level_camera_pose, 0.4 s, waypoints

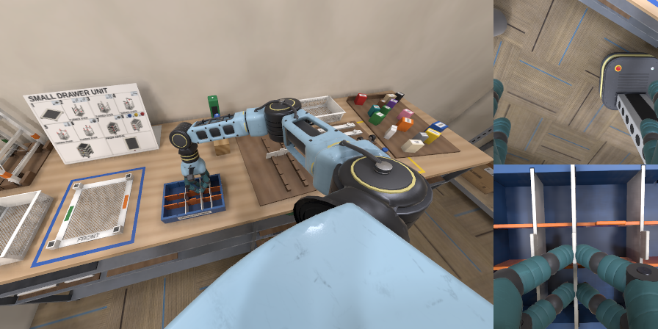R -182 565 319, 6 96 -28, -98 0 -21, 0, tips 18 -7 130, 19 6 130, -19 6 130, -19 -7 131. L -533 259 -114, 0 100 0, 75 0 66, 112, tips 19 66 131, 19 -66 131, -19 -66 131, -19 66 131. Base. Head -41 53. Camera 1401, 0 80 60, 100 0 0
R455641330506596472402500479000t500500500i500500500m500500500r500500500 L367565222500600500575500566112t500500500i500500500m500500500r500500500 B500500500 E500500

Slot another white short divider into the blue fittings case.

R455644330t500515492i500475484m500477486r500526483 E501500
